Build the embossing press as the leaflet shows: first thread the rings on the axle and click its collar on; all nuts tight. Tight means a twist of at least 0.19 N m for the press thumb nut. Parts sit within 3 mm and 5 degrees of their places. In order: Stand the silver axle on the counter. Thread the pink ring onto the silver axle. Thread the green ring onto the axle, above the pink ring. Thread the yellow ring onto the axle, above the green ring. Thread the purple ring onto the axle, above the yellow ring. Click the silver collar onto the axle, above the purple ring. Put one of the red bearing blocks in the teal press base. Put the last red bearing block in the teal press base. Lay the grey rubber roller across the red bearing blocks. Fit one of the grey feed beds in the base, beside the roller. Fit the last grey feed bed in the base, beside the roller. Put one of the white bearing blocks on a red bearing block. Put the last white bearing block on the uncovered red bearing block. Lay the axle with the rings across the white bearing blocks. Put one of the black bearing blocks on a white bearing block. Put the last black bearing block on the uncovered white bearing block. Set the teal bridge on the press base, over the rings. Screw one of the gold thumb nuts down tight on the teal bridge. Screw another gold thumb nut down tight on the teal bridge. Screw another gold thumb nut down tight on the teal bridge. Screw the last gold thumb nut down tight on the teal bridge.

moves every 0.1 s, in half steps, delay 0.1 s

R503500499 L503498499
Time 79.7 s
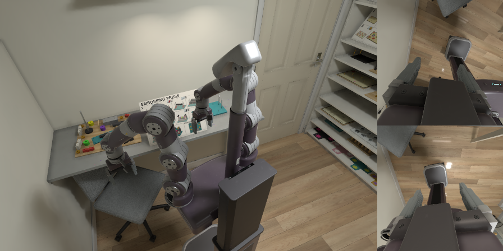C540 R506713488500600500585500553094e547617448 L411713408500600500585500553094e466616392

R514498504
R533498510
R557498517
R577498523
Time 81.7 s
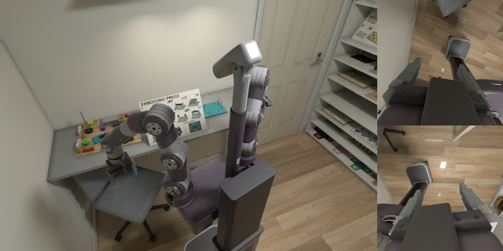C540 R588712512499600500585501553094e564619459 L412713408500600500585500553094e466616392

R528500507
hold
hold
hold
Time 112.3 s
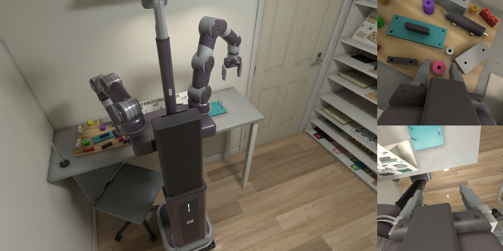C540 R555678569500600500594500533094e518586523 L365761533464577552582500557050e365654524

L501508498
L501510498
L500510500
L500508500502500501500
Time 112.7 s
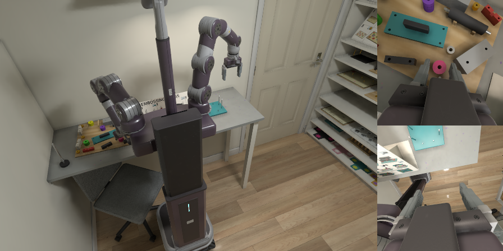C540 R555678569500600500594500533094e518586523 L365763533464577552582500557050e365657524

L501508498
L499508497
L499508497
L501508498
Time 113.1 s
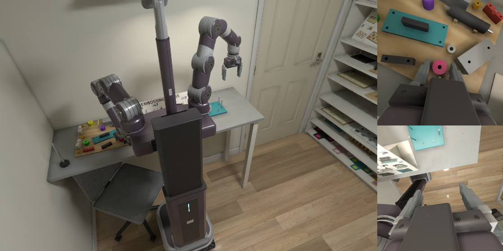C540 R555678569500600500594500533094e518586523 L365765533463577553582500557050e365659524

L501508498
L501508498
hold
hold
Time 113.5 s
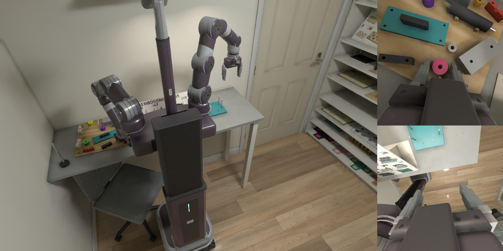C540 R555678569500600500594500533094e518586523 L365767533463577553582500557050e365661524

L499500497
hold
hold
L501498498500502500460
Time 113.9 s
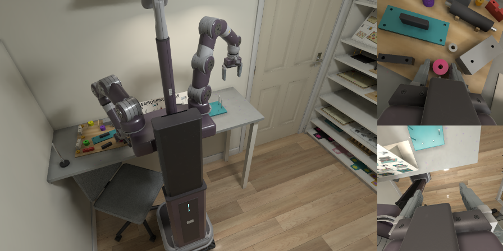C540 R555678569500600500594500533094e518586523 L365767533463577553582500557050e365661524

L501498498500502500460
L501500498500500500465
hold
hold
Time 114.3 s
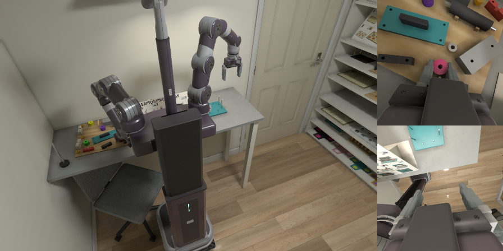C540 R555678569500600500594500533094e518586523 L365767533464577553583500556034e365661524

hold
L500494500
L500488500
L499480497
L499472497
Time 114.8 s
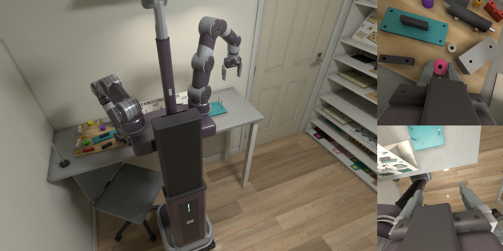C540 R555679569500600500594500533094e518586523 L365765533464577553583500556034e365659524

L501466498
L501464498
L498460499
L496456499502498501500
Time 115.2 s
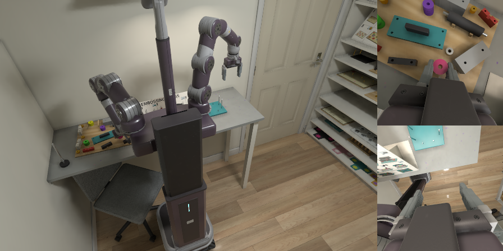C540 R555679569500600500594500533094e518586523 L365757533464577553583500556034e365650523

L484450491502496501500
L471444480502494501500
L457450471500490500500
L445456468500488500500
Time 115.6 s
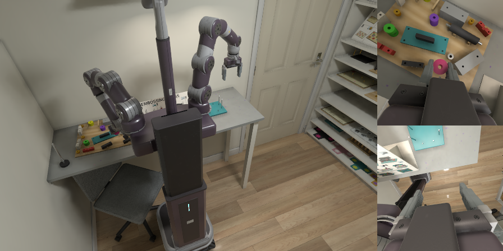C540 R555679569500600500594500533094e518586523 L359746530461577551580500560034e362638515

L444460465500488500500
L444462465500486500500
L443462467500486500500
L443460467500486500500
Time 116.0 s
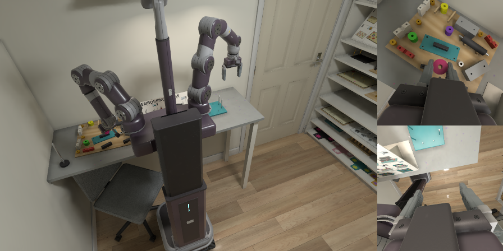C540 R555678569500600500594500533094e518586523 L346737522457577547573499568034e357626501

L444460465500488500500
Re500498500 L442460464500488500500e498454453
L442460464500486500500
L442462464499486502500
